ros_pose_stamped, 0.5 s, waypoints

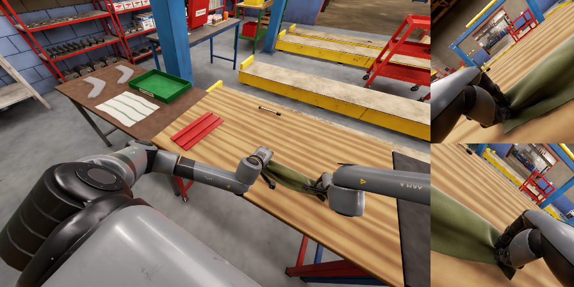R 559 -168 24, 11 -1 -99, 99 -9 11, 0, tips 16 39 124, 24 53 125, 6 52 125, -13 48 121. L 570 59 23, 35 -3 -94, -93 8 -35, 0, tips 16 -34 124, 24 -51 125, 6 -50 125, -14 -43 56. Base. Camera 115 41 623, 55 34 -76, 52 -85 0
right_pose: {position: {x: 0.5587, y: -0.1683, z: 0.0238}, orientation: {x: 0.736, y: 0.674, z: 0.039, w: 0.041}}
right_gripper: {position: 0.0000}
right_thumb: {thumb_x: 0.0163, thumb_y: 0.0393, thumb_z: 0.1237}
right_index: {index_x: 0.0240, index_y: 0.0530, index_z: 0.1252}
right_middle: {middle_x: 0.0056, middle_y: 0.0523, middle_z: 0.1250}
right_ring: {ring_x: -0.0126, ring_y: 0.0476, ring_z: 0.1212}
left_pose: {position: {x: 0.5698, y: 0.0591, z: 0.0232}, orientation: {x: -0.667, y: 0.724, z: -0.129, w: 0.122}}
left_gripper: {position: 0.0000}
left_thumb: {thumb_x: 0.0161, thumb_y: -0.0342, thumb_z: 0.1243}
left_index: {index_x: 0.0238, index_y: -0.0507, index_z: 0.1250}
left_middle: {middle_x: 0.0056, middle_y: -0.0503, middle_z: 0.1252}
left_ring: {ring_x: -0.0135, ring_y: -0.0425, ring_z: 0.0563}
base: {forward: 0.0000, left: 0.0000, turn_left: 0.000}

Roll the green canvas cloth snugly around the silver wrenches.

right_pose: {position: {x: 0.5672, y: -0.1693, z: 0.0392}, orientation: {x: 0.737, y: 0.675, z: 0.022, w: 0.023}}
right_thumb: {thumb_x: 0.0214, thumb_y: 0.0706, thumb_z: 0.1082}
right_index: {index_x: 0.0220, index_y: 0.0336, index_z: 0.1163}
right_middle: {middle_x: 0.0056, middle_y: 0.0421, middle_z: 0.1199}
right_ring: {ring_x: -0.0130, ring_y: 0.0478, ring_z: 0.1212}
left_pose: {position: {x: 0.5808, y: 0.0602, z: 0.0381}, orientation: {x: -0.674, y: 0.730, z: -0.080, w: 0.076}}
left_thumb: {thumb_x: 0.0211, thumb_y: -0.0691, thumb_z: 0.1084}
left_index: {index_x: 0.0218, index_y: -0.0314, index_z: 0.1159}
left_middle: {middle_x: 0.0056, middle_y: -0.0338, middle_z: 0.1153}
left_ring: {ring_x: -0.0134, ring_y: -0.0424, ring_z: 0.0568}
